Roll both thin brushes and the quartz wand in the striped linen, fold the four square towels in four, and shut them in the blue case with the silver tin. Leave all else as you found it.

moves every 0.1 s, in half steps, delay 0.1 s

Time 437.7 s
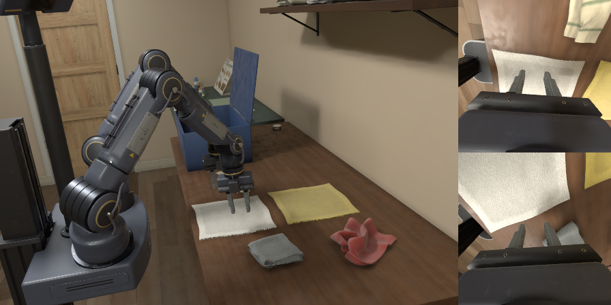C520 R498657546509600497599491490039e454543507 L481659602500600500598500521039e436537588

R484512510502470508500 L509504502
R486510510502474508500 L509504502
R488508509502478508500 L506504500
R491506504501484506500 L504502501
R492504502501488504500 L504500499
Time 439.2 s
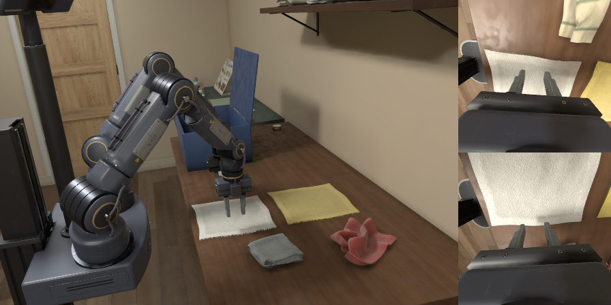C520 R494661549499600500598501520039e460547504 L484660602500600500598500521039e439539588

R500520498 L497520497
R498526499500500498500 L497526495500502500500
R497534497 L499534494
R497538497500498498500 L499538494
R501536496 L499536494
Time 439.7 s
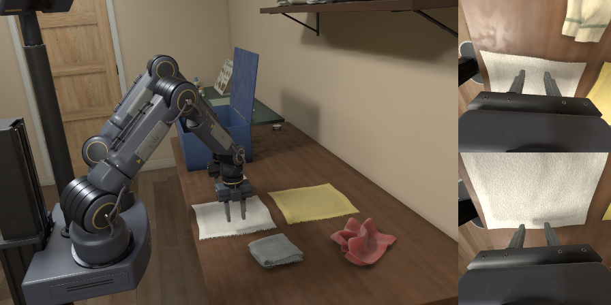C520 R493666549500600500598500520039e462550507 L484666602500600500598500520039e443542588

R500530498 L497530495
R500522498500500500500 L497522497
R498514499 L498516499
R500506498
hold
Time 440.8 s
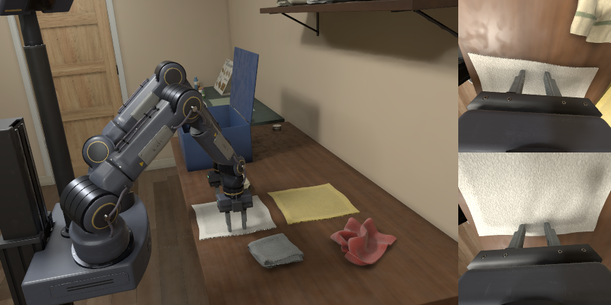C520 R494675549500600500598500521039e464555510 L484675601500600500598500520039e447547589

R500504498 L500504498
R500504498 L498504499
R500506498500500500494 L498504499500500500495
L498504499
hold
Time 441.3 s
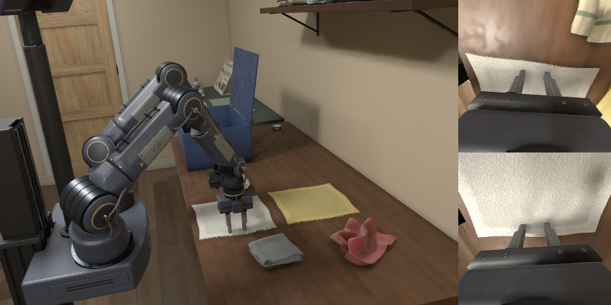C520 R494676549500600500598500521039e465555510 L484676601500600500598500520039e448548589

L498504499
hold
hold
R498504499500500500494 L498504499500500502493
hold
L498502499
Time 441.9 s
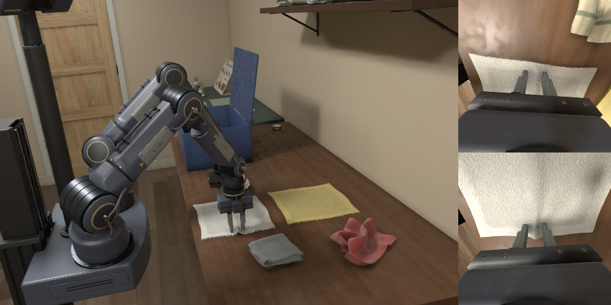C520 R494676549500600500598500521028e465556510 L484676601500600500598500520028e448548589

hold
R497504497500500500494 L498504499500500500494
hold
hold
hold
R497506497500500500494 L495502497500500500494
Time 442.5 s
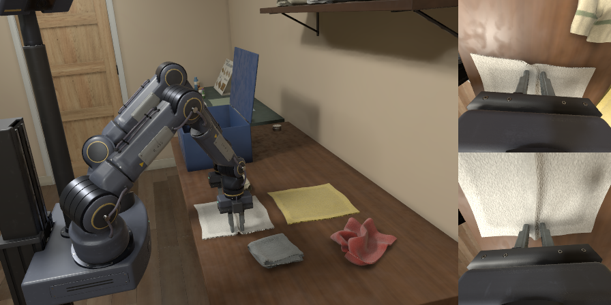C520 R494676549500600500598500521022e465555510 L484676601500600500598500520023e448548589

hold
R497504497 L498504499
L498504499
R497504497500500500494 L498504499500500502494
hold
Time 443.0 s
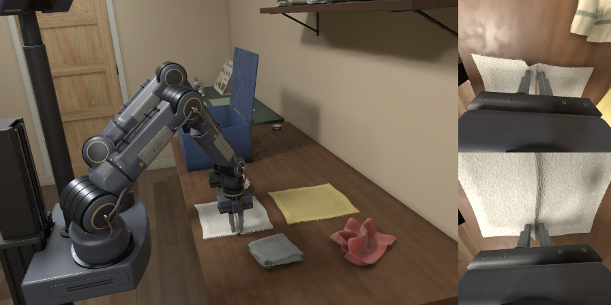C520 R494676549501600500598499521011e465555510 L484676601500600500598500520012e448548589

hold
hold
R500506498498500500496 L496504499500500500496
hold
R497504497
hold
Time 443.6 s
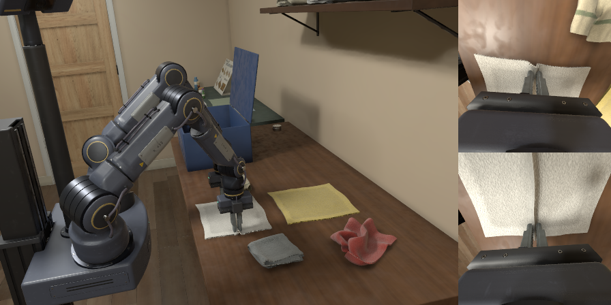C520 R494676549500600499598500521006e465556510 L484676601500600501598500520006e448548589

R497504497500500500497 L496502499500500500497
hold
L496504499
hold
R498506499500500500497 L496504499500500502497
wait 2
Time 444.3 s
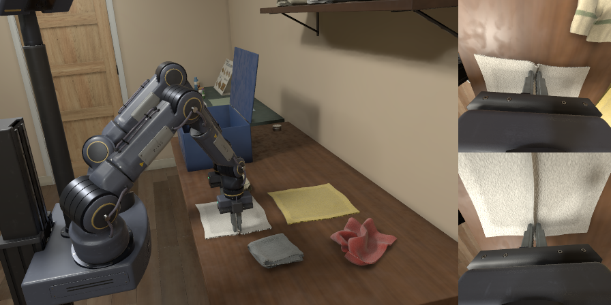C520 R494676549501600500598499521004e465555510 L484676601501600500598499520004e448548589

R497504497
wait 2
R497498497 L496498499
R497490497 L496490499
R498478499 L496478499
R498468499 L496466499
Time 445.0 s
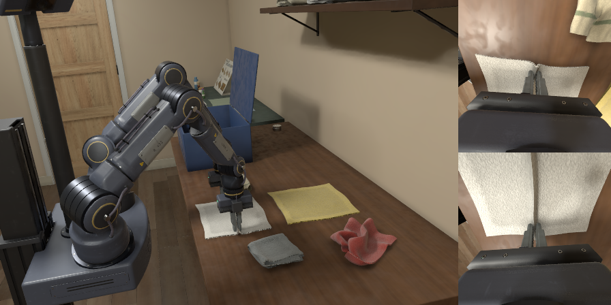C520 R494674549501600500598500521004e464555510 L484674601500600500598500520004e448547589

R500458498 L496458499
R499450496500500502500 L498450499498500500500
R497450497 L498448499
R497450497 L496448499500498500500
R493448498 L491448496
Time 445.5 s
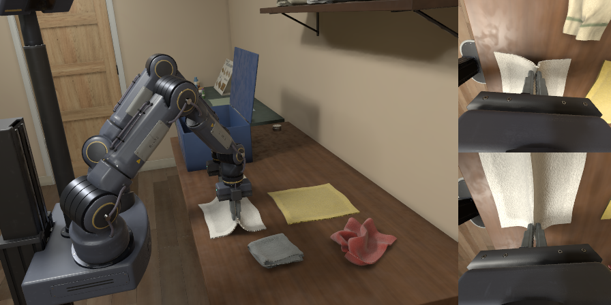C520 R494663549500600500598500521004e462548505 L483663601500600499598500520004e441541588

R489450497 L486450495
R484452496 L483452496
R480454493 L478456495
R475456492 L471458493
R466462490 L465462490
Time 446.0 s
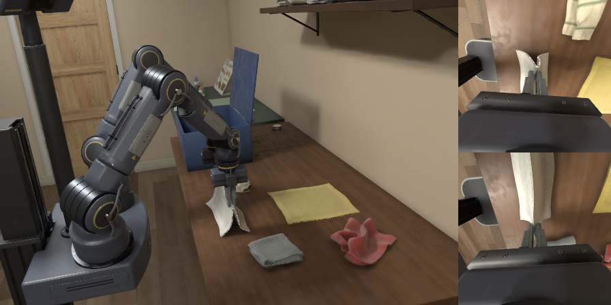C520 R490650548500600500598500521004e457541500 L479650600500600500598500521004e431533586

R460470489 L460470489
R456478489 L456478490
R460486489 L458486490
R465490490 L463490491
R473494492 L471492493
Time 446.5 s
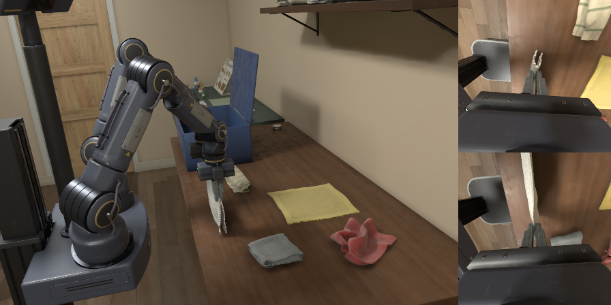C520 R480644546500600500598500521004e450534496 L469644598500600500598500521004e420527586

R480494495 L480494495
L489496497
R495498497
hold
hold
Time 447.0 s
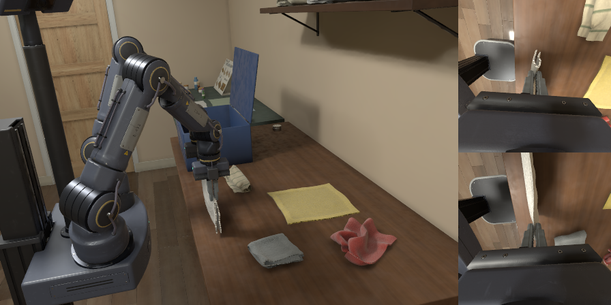C520 R477644545500600500598500521004e448532495 L466643597500600500598500521004e416525586

hold
hold
hold
hold
hold
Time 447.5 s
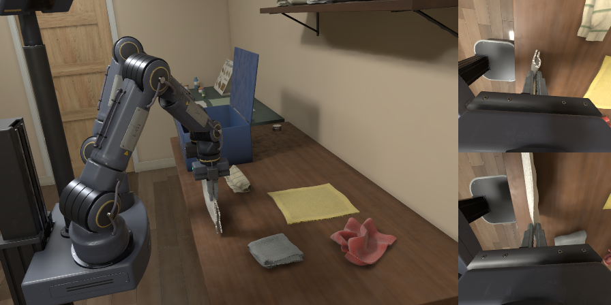C520 R477644545500600500598500521004e448532495 L466643597500600500598500521004e416525586

hold
hold
hold
hold
hold
